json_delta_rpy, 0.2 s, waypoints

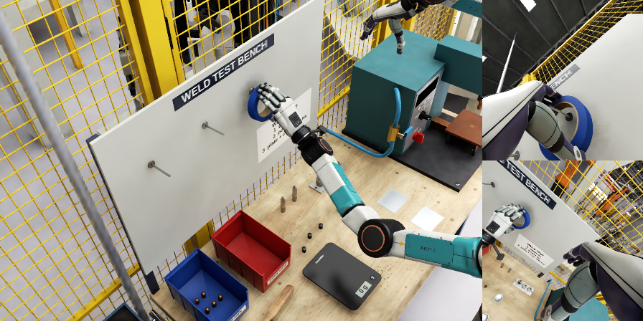R 601 -142 1597, 0 0 -100, 100 0 0, 93, tips 15 -10 122, 21 103 119, 4 105 123, -13 105 119, -28 101 98. L 820 99 1431, 99 0 -11, -11 0 -99, 93, tips 15 13 121, 21 -101 120, 4 -105 123, -13 -102 120, -28 -97 101. Camera 63 929 2334, 51 -47 -72, -73 -68 -7

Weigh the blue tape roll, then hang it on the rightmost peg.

{"right": {"position": {"x": -0.4, "y": 0.0, "z": 0.2}}, "left": {"position": {"x": 0.5, "y": 0.1, "z": -3.1}, "rotation": {"roll": 0.0, "pitch": 0.1, "yaw": 0.0}, "grip": 0.92, "thumb": {"thumb_x": -4.0, "thumb_y": -21.1, "thumb_z": 1.0}, "index": {"index_x": -2.8, "index_y": 19.2, "index_z": 3.0}, "middle": {"middle_x": 2.7, "middle_y": 8.9, "middle_z": 1.0}, "ring": {"ring_x": 1.6, "ring_y": 8.1, "ring_z": 1.9}, "little": {"little_x": 0.0, "little_y": -0.3, "little_z": 0.0}}}
